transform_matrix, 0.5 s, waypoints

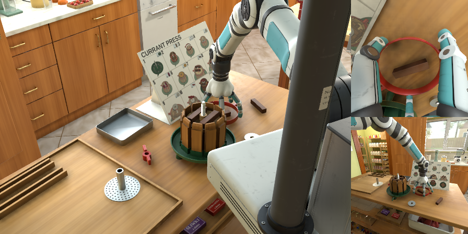R 707 -130 28, -1 0 -100, -97 -23 1, 147, tips 0 -82 147, 93 -30 143, 48 65 147, -48 66 147, -89 -29 145. Base. Camera -372 504 847, 77 -32 -56, -40 -92 -3
matrix: 0.232 -0.973 -0.007 0.707 -0.973 -0.232 -0.002 -0.130 0.001 0.007 -1.000 0.028; gripper: 0.147; thumb: 0.000 -0.082 0.147; index: 0.093 -0.030 0.143; middle: 0.048 0.065 0.147; ring: -0.048 0.066 0.147; little: -0.089 -0.029 0.145
base: 0.000 0.000 0.000

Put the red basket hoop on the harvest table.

matrix: 0.234 -0.972 0.000 0.707 -0.972 -0.234 -0.004 -0.128 0.004 0.001 -1.000 0.013; gripper: 0.154; thumb: 0.000 -0.086 0.147; index: 0.094 -0.030 0.143; middle: 0.050 0.068 0.147; ring: -0.050 0.069 0.147
